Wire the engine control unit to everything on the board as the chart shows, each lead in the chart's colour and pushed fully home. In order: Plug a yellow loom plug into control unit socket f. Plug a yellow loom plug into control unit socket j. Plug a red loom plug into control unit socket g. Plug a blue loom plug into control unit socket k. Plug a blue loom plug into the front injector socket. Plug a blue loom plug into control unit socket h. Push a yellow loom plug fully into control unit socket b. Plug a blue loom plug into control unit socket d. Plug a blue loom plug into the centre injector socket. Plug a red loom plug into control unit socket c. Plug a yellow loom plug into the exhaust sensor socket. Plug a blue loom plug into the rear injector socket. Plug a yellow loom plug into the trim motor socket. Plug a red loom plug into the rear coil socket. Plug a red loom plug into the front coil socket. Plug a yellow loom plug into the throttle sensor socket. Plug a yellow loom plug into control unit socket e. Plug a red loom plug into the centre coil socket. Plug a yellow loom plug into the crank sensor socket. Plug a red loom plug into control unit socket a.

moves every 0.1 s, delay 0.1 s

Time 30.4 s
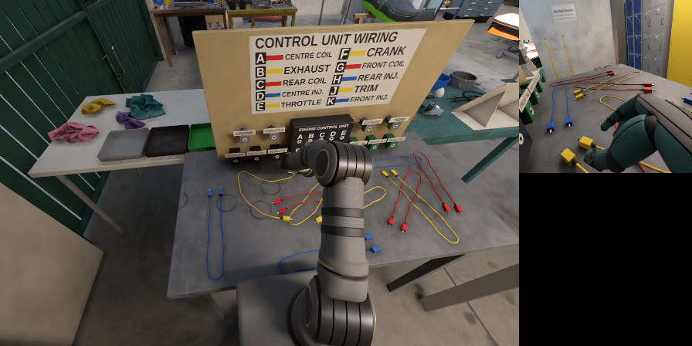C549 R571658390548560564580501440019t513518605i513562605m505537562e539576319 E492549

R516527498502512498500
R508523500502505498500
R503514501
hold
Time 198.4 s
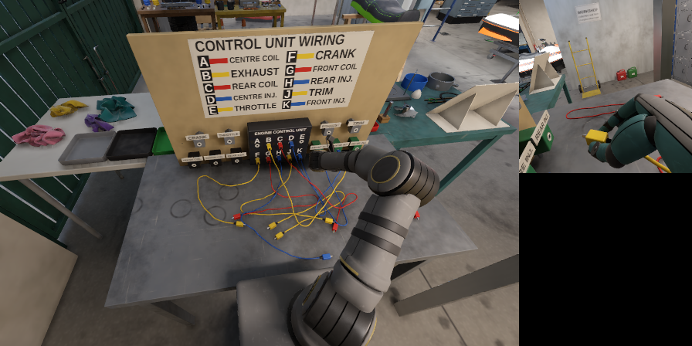C549 R587647396530556577593500464004t514527604i513551605m505538553e564574309 E492549

R471471514500469500500t501511496i502489496e498476473
R473476521500472500500t501512496i502488496e500487483
R477482529500478500500t501513496i502487495e502498496
R485491530500486500500i502486495
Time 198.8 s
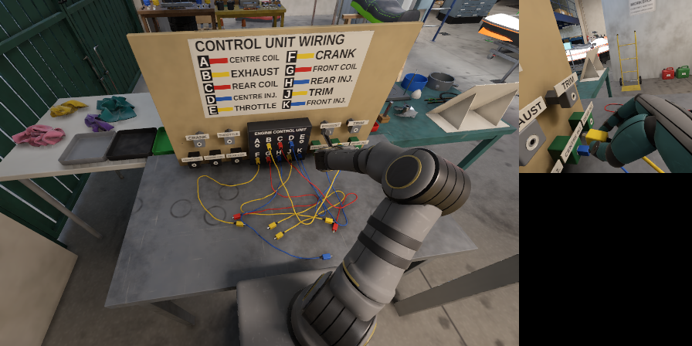C549 R574635403496557582600500506003t514529603i513551605m505538553e563565300 E492549

R492498526
R497501515
Rt501509497i501491497
Rt501505499i501495499
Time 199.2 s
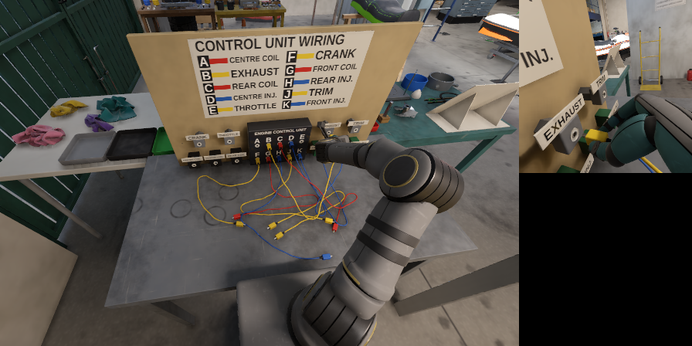C549 R570634410488557582599500514003t514528604i513551604m505538553e563567303 E492549

hold
Rt500505499
hold
Rt500507498i501493498
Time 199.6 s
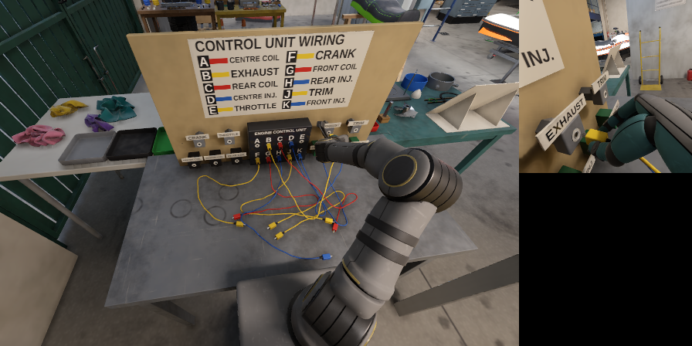C549 R570634411488556582599500514004t514528604i513551605m505538553e563568303 E492549

R500499503496500500500
R500498506492499499500
R499498508492499499500
R499498507
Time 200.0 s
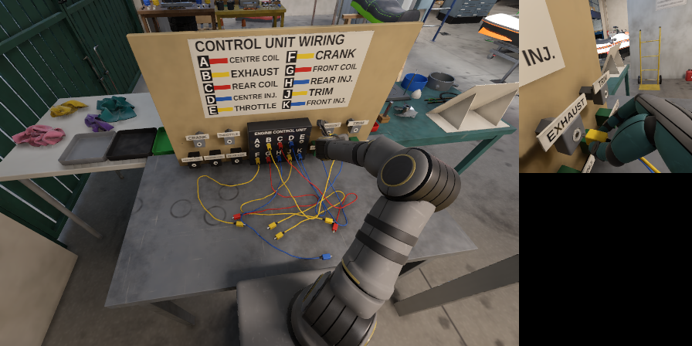C549 R570634412488560579599500514004t514528604i513551605m505538553e562568303 E492549

R499499507498500500500
R499499506
hold
R499500503t502507498
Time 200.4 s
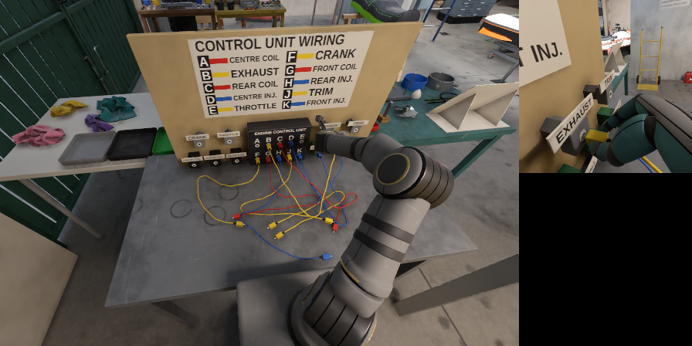C549 R570634414488564576599500515004t513528604i513551605m505538553e562569305 E492549

Rt502509497i501491497
Rt502510497i501490497
R500500501t503512496i502488496
Rt503514496i502486495
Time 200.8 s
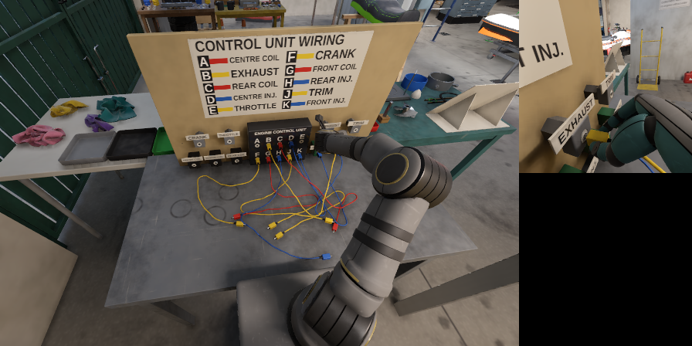C549 R570634414488564576599500515003t513528604i513551605m505538553e562569305 E492549

R499500503t504521492i504479491
R498500505t503522491i504478490
R497500507t504522491
R497500508
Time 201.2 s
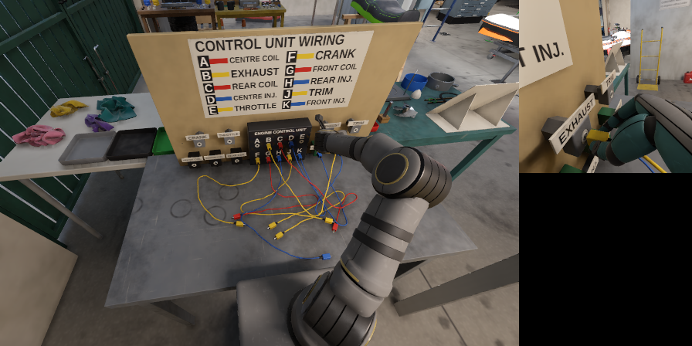C549 R570634415489564576599500515002t513529604i513551605m505538553e562569306 E492549

R496500509i504477490
R496500509
R497500509
R498500509
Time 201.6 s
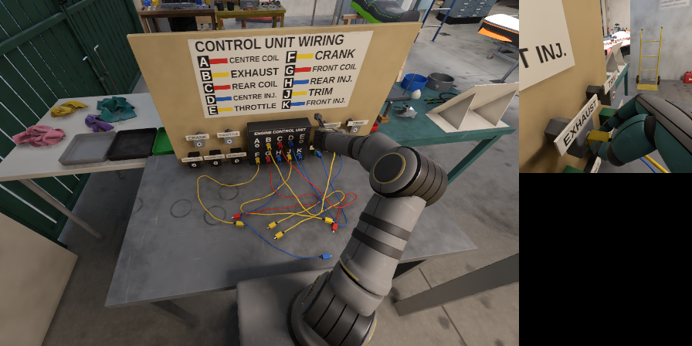C549 R569634416489564576599500514002t512530604i513551605m505538553e561570307 E492549

hold
hold
Rt508522491
R498500506
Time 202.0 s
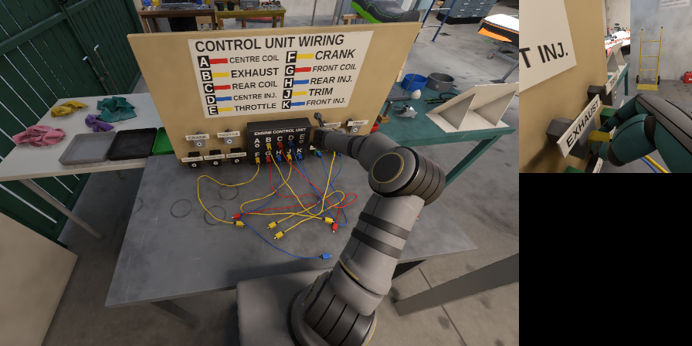C549 R569634417489564576599500514002t511530604i513551605m505538553e561570308 E492549

R498500502
R498500498t506518493i503482492
R498500498t502507498i501493498
R499500499t498500500i500501500
Rt498499500i500501500
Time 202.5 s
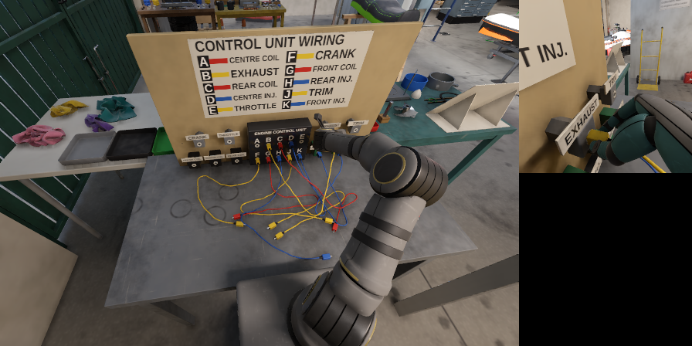C549 R569634416489564576599500515003t513529604i513552605m505538553e561569306 E492549

Rt498498500i500501500
Rt499497500i500501500
Rt499494500i500504500m500500501
Rt501491500i500508499m500498503
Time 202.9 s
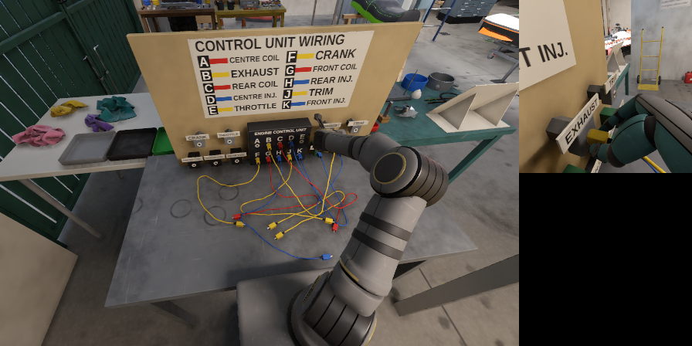C549 R569634416488563576599500515007t511527604i513555606m505538553e561569306 E492549

Ri500507500m500499506
Rt502495500i500504500m500499506
Rm500500505
Ri500499500m500500504
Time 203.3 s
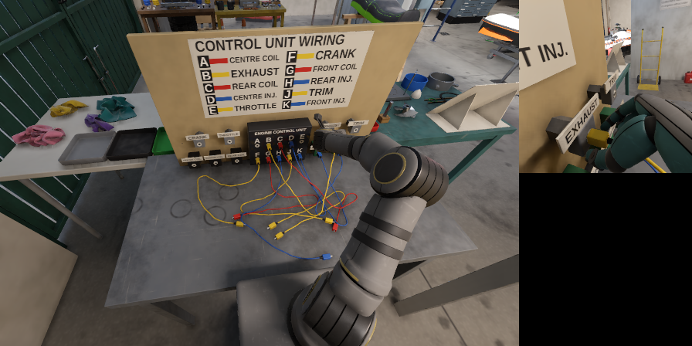C549 R569634416488563576599500515018t512519604i513562605m505536559e561569306 E492549

Rt500499500
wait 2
R501492492
R502485482501501500500
R499482466501506500500
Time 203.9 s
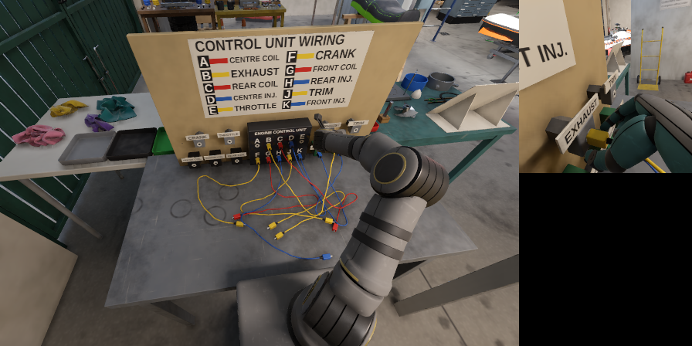C549 R569633415488564576599500515018t512518604i513561605m505536562e561569305 E492549

R494486453501511500500e487473472
R487497445501518500500
R483509442501522500500
R480518443501525500500
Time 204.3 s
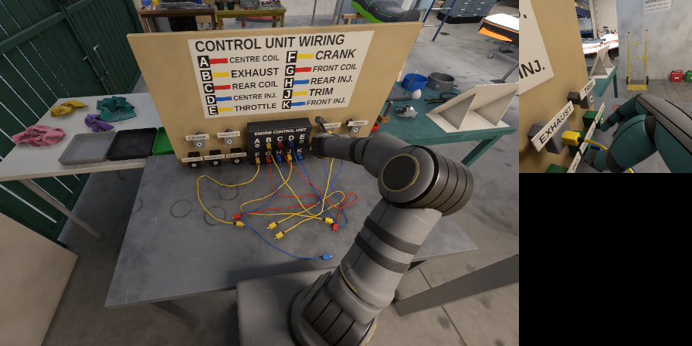C549 R568628400498562578600500503018t512518604i513561605m505536562e557559296 E492549

R479521444500527500500
R478522445500528500500
R477522446500528500500
R476523446500527499500e494512522
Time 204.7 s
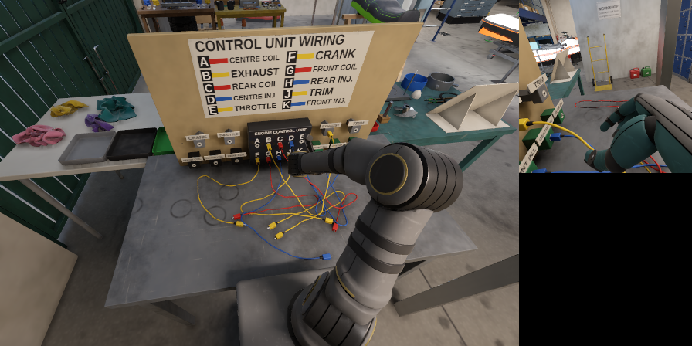C549 R561635379523561576596501471018t512518604i513561605m505536562e551557296 E492549

R476523445500527499500
R477522445500527499500
R478522446500528499500
R478522445500527499500
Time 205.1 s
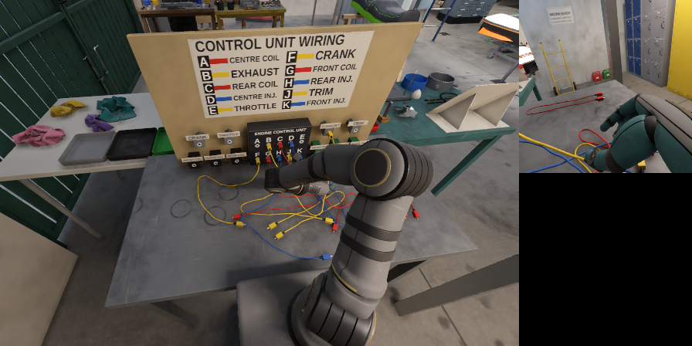C549 R554643358547560565581501441018t512518604i513561605m505536562e548561304 E492549

R479522445500527499500
R480521444500526499500e495519520
R482521444500526500500
R483521445500526500500
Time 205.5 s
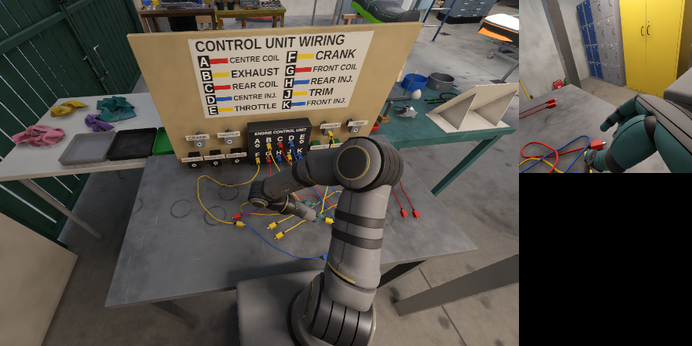C549 R547651337567558547557501418018t512518604i513561605m505536562e545567311 E492549

R484522446500526499500
R487524451499523499500
R491527457499520499500
R497527472499514500500e502522515
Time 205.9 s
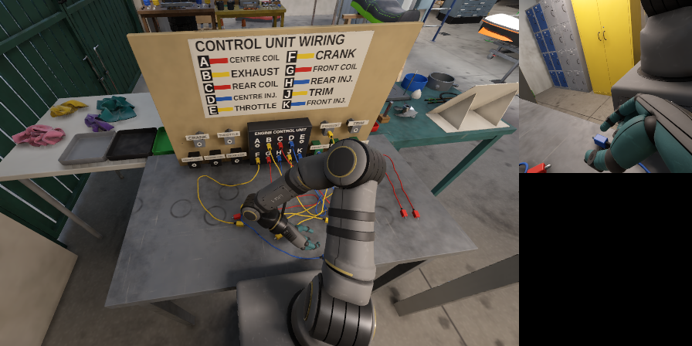C549 R541659317578557525530501404018t512518604i513561605m505536562e543574317 E492549

R501524486500507500500e502520512
R503515496500503500500
hold
hold
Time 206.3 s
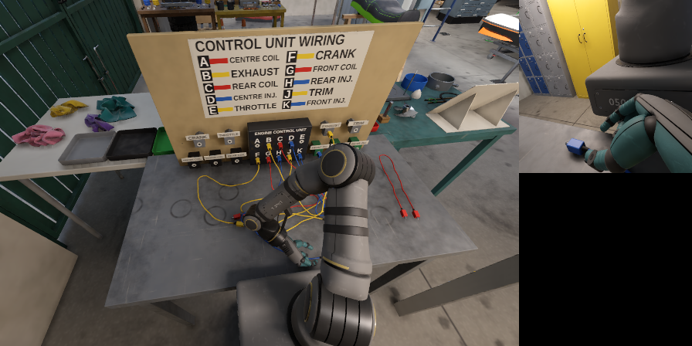C549 R541667309581556515518500402018t512518604i513561605m505536562e543581321 E492549

hold
R509503502
R518507503500501500500
R525511503500502500500
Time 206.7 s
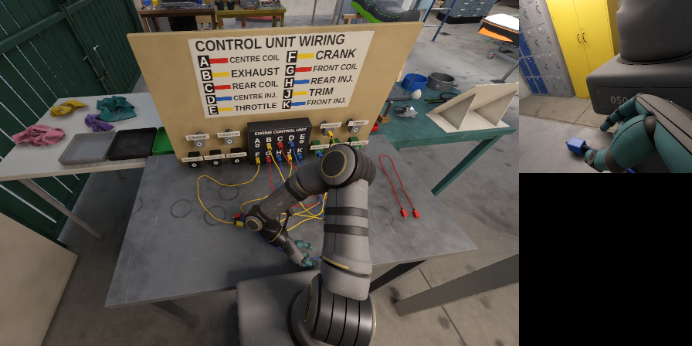C549 R543668309581556514517500401018t512518604i513561605m505536562e544581322 E492549

R527514504500503500500t500502500i500497500
R522515503
R515513502t501508499i501492499m500501499
R507508501t500500501i500499500m500501500
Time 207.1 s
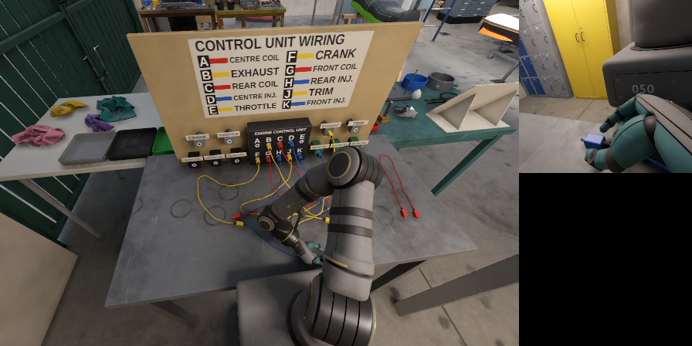C549 R551673310582556512514500401016t513519604i513559605m505536562e548582322 E492549

Rt500505499i500494499
R501501500t500499500i500502500m500500501
Rt499501500i500499500
Rt499503501i500498501
hold
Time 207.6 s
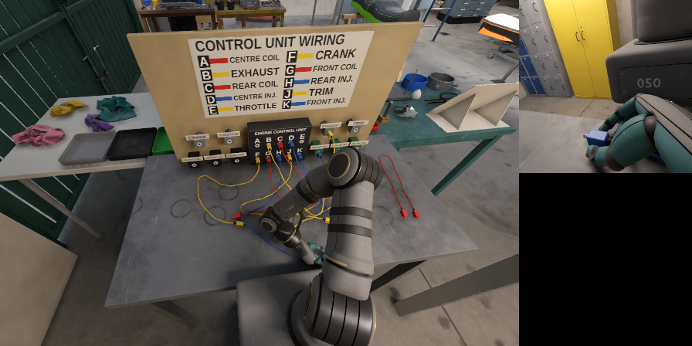C549 R553675310582556512514500401011t514523604i513555605m506537562e548584322 E492549

Rt499504500i500496500
Rt499506500i500494500
Rt499506500i500494500
Rt499501499i500498499
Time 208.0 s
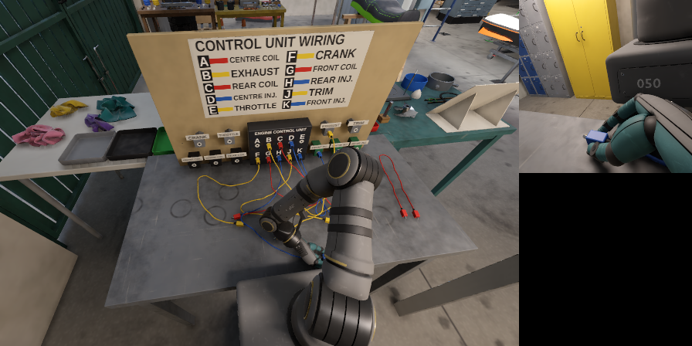C549 R553675310582556512514500401005t514527605i513551606m506537562e548584322 E492549

Rt500507497i501493497m500500499
R500499501t500514494i502486494m500500497
R500489502t501522491i503479491
R500477503t502522491i504479490m500500497e505482489
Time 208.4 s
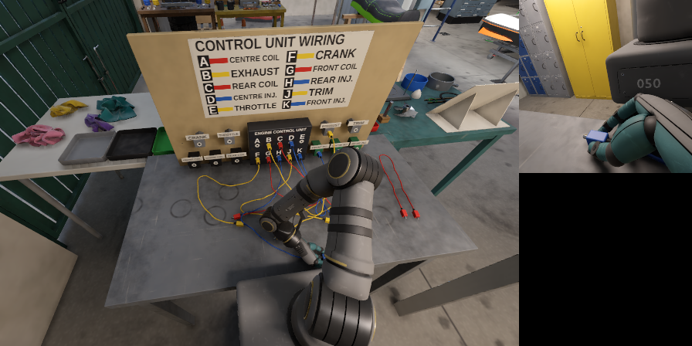C549 R553674310582556512514500401003t514528604i513550605m506537560e548584322 E492549

R500461505t501514495i501485494m500500497e506469480
R499449508500499500500t502510497i499488496e504461472
R499442510500498500500t503513496i502486495m500500497
R499440512500497500500t503517494i503484493
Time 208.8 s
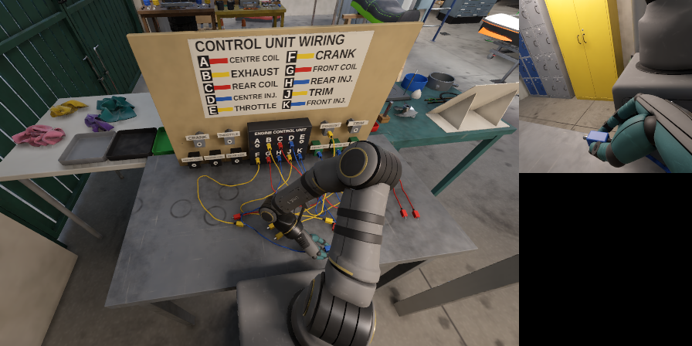C549 R552657313581557513516501401003t513528604i513550605m506537557e550570312 E492549

R499439514500496499500t503519493i504481492m500500497
R499439516499494499500t503522491i504479490
R500440518499493499500t503524489i504477489m500500498e487470457
R502441521499491499500t503526489i505476488m500501498e485475457
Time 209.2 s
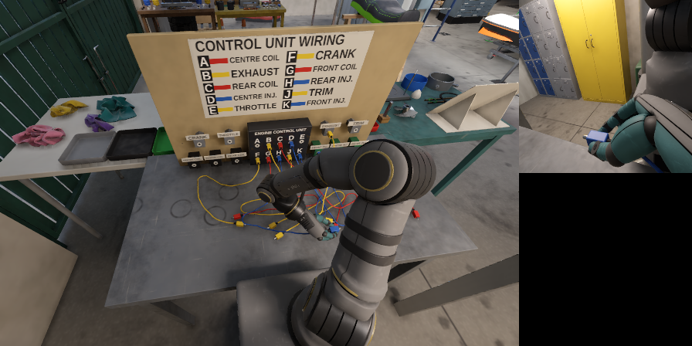C549 R552638318580557518521501402003t513528604i513549605m506537554e547558300 E492549

R506444525500489499500t503525489e482479458
R511448530500486499500e479483460
R516454536500483499500e479488465
R521461539500480499500e480492471
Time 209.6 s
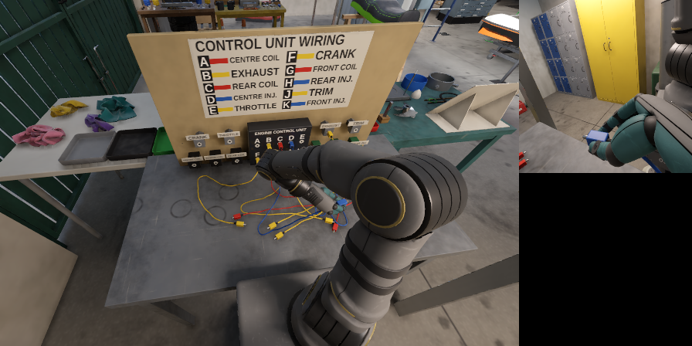C549 R554618328577557529535501406003t513528604i513549605m506538553e540550284 E492549

R525470540500479499500
R529478539500478499500
R533489538500478500500
R538498535501478500500
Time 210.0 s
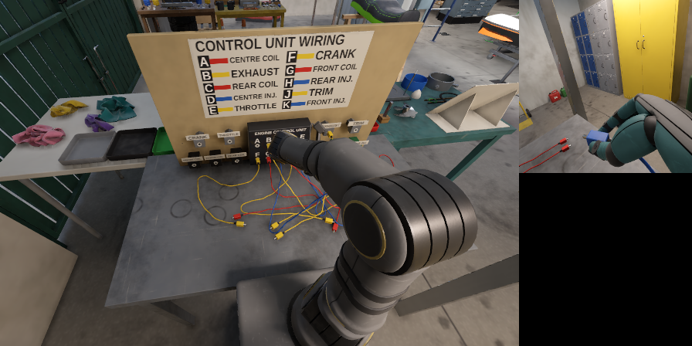C549 R564607344565557550561500420003t513528604i513549605m506538553e533547274 E492549

R542508534501478500500
R544513533501477499500
R545516532500477500500
R544516532500477500500
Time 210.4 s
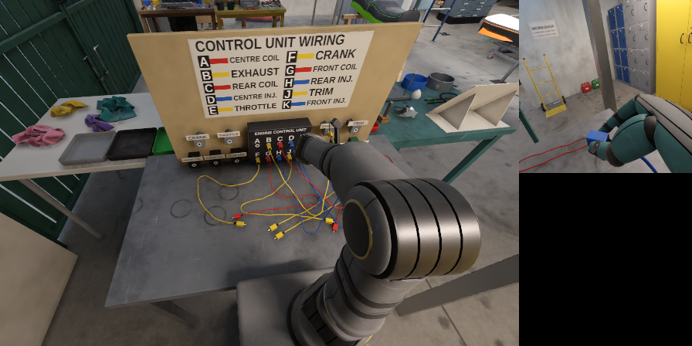C549 R579611357550557566580500440003t513528604i513549605m506538553e534547273 E492549

R544518532500478500500
R544522533501478500500
R543527533501478501500
R541532533500478501500
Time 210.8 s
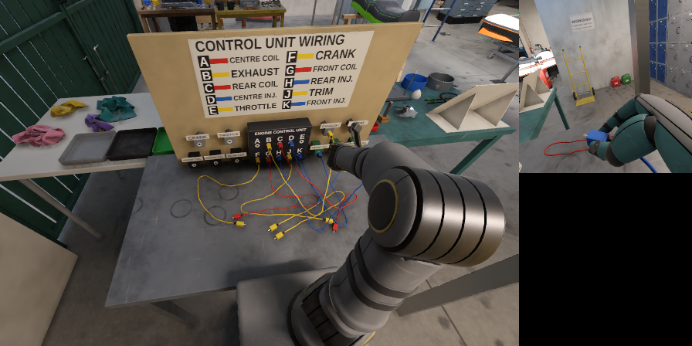C549 R593617368533557576592500461003t513528604i513549605m506538553e541548277 E492549

R538538532500479500500e554521519
R535542532500480500500e558528519
R532545533501481501500
R529546535501482501500
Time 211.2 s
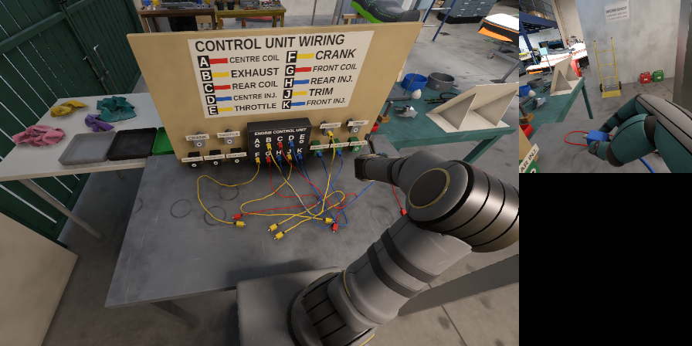C549 R605630380512557581599500485003t513528604i513549605m506538553e560555284 E492549

R522546539501483501500
R514543543501485500500
R504540547501488500500
R498537549500490500500
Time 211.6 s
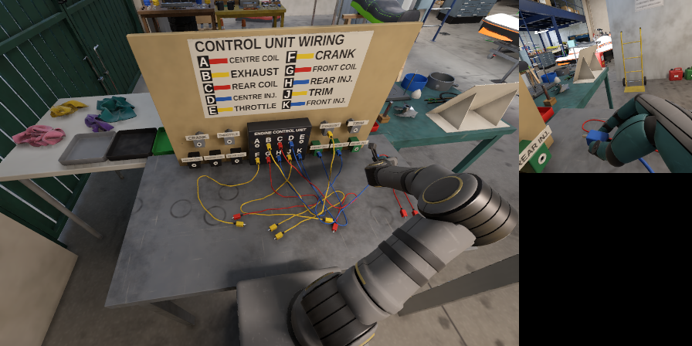C549 R612647397494557582600500507003t513528604i513549605m506538553e578574295 E492549

R494535548500493500500
R493533543500496500500
R494527534
R495520524
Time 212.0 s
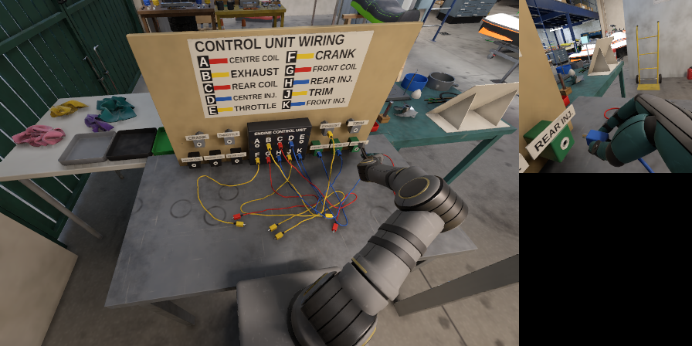C549 R611658411489557581599500514003t513528604i513549605m506538553e579586304 E492549

R497512514
Rt504522491i504479490
Rt503515495i503486495
Rt502511496i502490496
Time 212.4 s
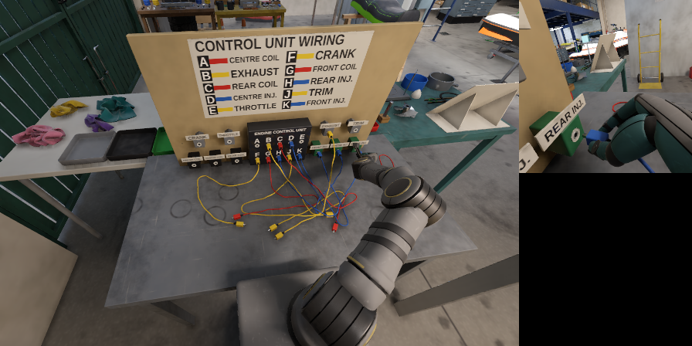C549 R610662416489557582599500514003t515528604i514550605m506538553e578593310 E492549

hold
hold
Rt500511497
R500499502497499500500t500510498i501490497
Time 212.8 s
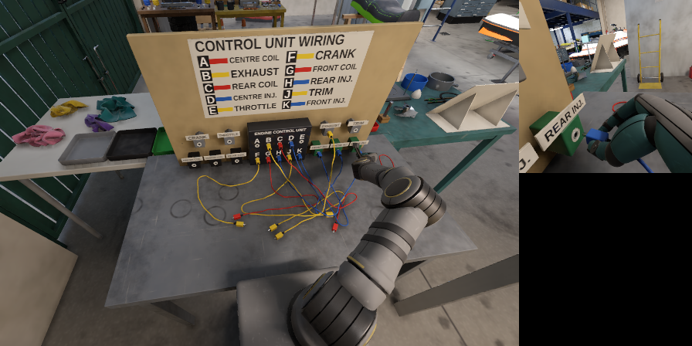C549 R610662416489557582599500514004t515528604i514550605m506538553e578593310 E492549

R500499505492499499500t500509498i501491497
R499498509490498499500t500508498i501492498
R497498510
R498498508i501492498
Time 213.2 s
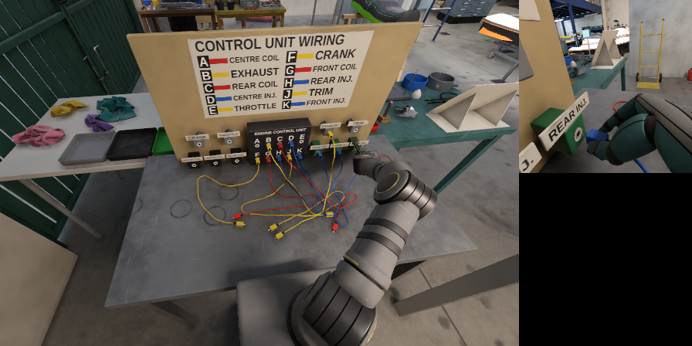C549 R610662418488564576599501515004t515528605i513551605m506538553e574592312 E492549

R499499506t500507498e498504503
R500499505e500505502
hold
Rt501510497i501490497
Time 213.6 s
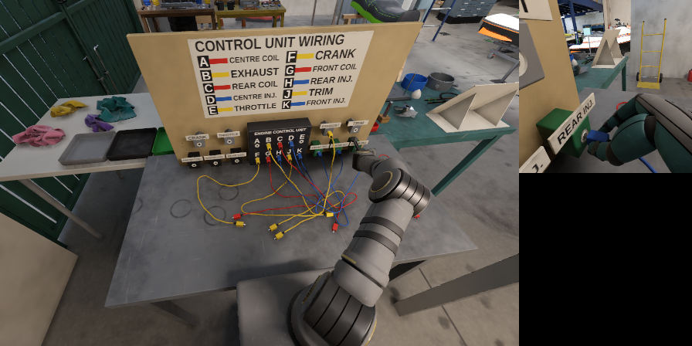C549 R609661420488564576599501516004t513527605i513550605m506538552e572592314 E492549

Rt502511496i502489496
Rt502513495i502487495
Rt503514495i503486494
R498500502t504521492i504480491
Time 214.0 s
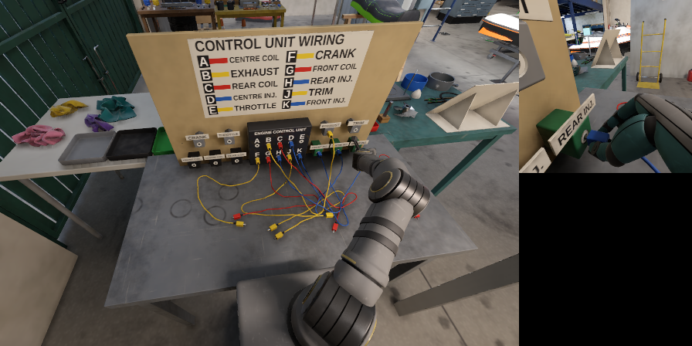C549 R609661420488564576599501516004t513528604i513550605m506538552e572592314 E492549

R497500504t504523491i504478490
R496500506
R496501508
R495501509
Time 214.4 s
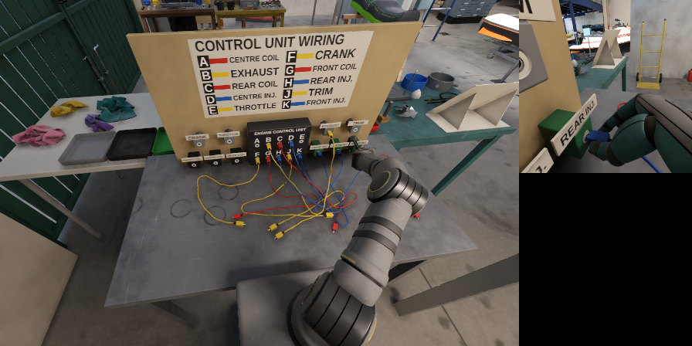C549 R609661421488564576599501515003t513529604i513550605m506538552e572593315 E492549

R496501509
R496500509
R497500508
R497500507
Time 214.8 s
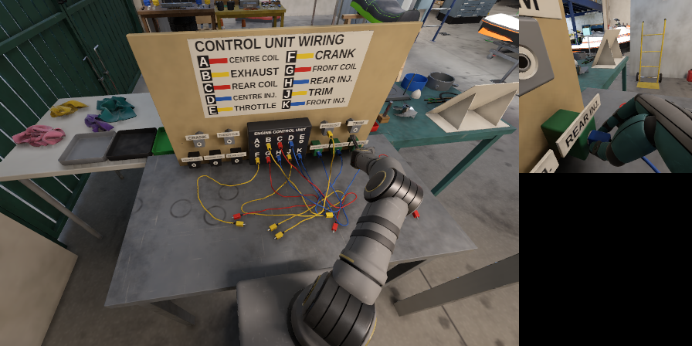C549 R609661423488565575599501515003t512529604i514550605m506538552e571594316 E492549

hold
hold
R498501501
R498501496t505517494i503483493
R498501496t502506498i501494498
